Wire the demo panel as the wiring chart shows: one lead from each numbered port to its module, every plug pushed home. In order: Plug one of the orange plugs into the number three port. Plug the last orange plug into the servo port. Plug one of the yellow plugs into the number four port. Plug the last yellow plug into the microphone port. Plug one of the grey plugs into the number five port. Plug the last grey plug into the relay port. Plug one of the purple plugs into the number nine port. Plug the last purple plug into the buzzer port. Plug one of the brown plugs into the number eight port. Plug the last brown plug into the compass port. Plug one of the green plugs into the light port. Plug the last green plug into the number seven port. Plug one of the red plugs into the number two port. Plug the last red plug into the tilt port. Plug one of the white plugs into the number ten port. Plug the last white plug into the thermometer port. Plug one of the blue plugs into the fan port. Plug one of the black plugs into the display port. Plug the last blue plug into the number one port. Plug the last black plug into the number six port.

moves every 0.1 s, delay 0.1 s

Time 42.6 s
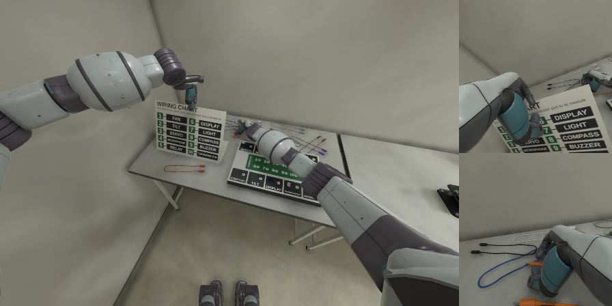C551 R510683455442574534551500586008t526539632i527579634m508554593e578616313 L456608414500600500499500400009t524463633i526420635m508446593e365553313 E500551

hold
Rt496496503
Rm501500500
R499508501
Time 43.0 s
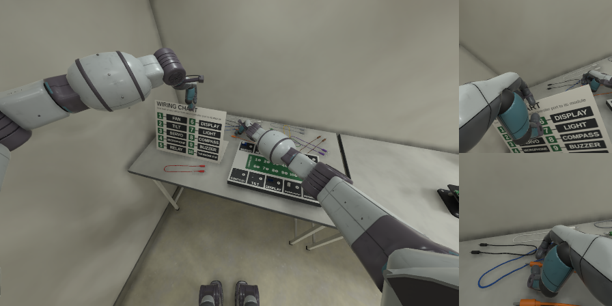C551 R510683455442574534551500586007t525539633i526579635m508554593e578616313 L456607414500600500499500400009t524463633i526420635m508446593e365553313 E500551

R501502502499501499500
R501498501t495495502
R499499497500501500500
R497500492i500500499e505504494
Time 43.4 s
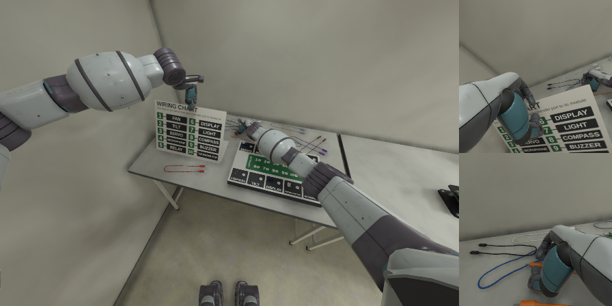C551 R510682454443575534551500586009t524537634i526580636m509554593e579615312 L456608413500600500499500400009t524463633i526420635m508446593e365553313 E500551

R495502489e505505493
R495502490t499498501e504505494
Re501503496
R499503498t501499500
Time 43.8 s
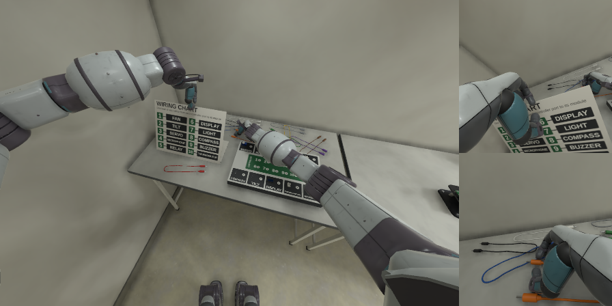C551 R509682451443574534552500586011t522535634i526580635m509554593e581617310 L456607413500600500499500400009t524463633i526420635m508446593e365553313 E500551

hold
Rt501500500
Rt501501500
hold
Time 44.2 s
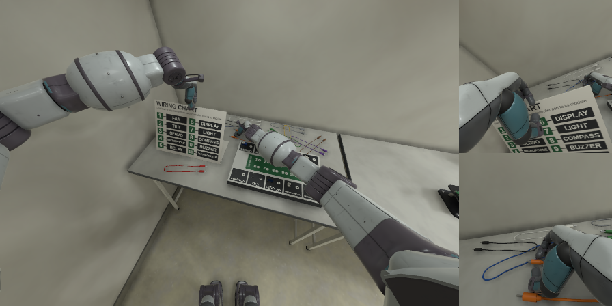C551 R509682450443574534552500586011t523535634i526580635m509554593e581618309 L456607413500600500499500400009t524463633i526420635m508446593e365553313 E500551

hold
Rt501501499
hold
Ri500499500
